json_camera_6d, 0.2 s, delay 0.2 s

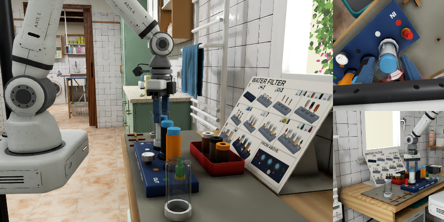R -16 20 813, 0 98 18, 38 -16 91, 51. Base. Camera 309, 0 -98 -18
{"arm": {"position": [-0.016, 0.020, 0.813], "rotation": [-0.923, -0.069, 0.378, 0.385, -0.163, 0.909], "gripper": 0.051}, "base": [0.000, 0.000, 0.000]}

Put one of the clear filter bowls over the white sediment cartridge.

{"arm": {"position": [-0.015, 0.021, 0.815], "rotation": [-0.258, -0.172, 0.951, 0.966, -0.045, 0.254], "gripper": 0.041}, "base": [0.000, 0.000, 0.000]}
